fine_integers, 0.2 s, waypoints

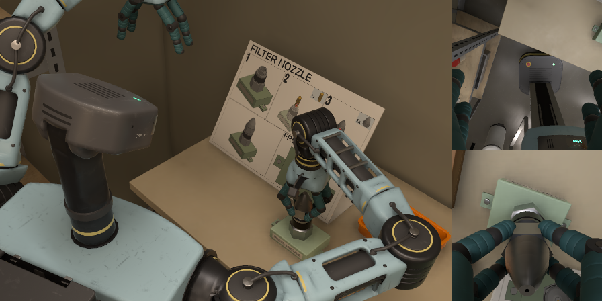R 483 -199 107, 0 0 -100, 5 100 0, 19, tips 19 -17 131, 19 18 130, -19 18 130, -19 -18 130. L 474 141 449, 0 0 -100, 0 -100 0, 112, tips 19 66 131, 19 -66 131, -19 -66 131, -19 66 131. Base. Camera -373 -413 992, 70 33 -64, 43 -90 0
48334,-19889,10652,-753,-31393,23,1945,1876,-1736,13055,1857,1829,13048,-1857,1823,13028,-1857,-1770,13041,47434,14094,44868,-31407,-18,14,11170,1857,6609,13105,1857,-6609,13104,-1857,-6608,13104,-1857,6613,13102,0,0,0

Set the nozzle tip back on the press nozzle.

48297,-19844,10592,-2214,-31319,-2,3671,1892,-2857,13080,1857,2987,13069,-1857,2996,13051,-1857,-2791,13075,47411,14175,44872,-31421,-7,-5,11170,1857,6609,13105,1857,-6609,13104,-1857,-6608,13104,-1857,6613,13102,57,4,4
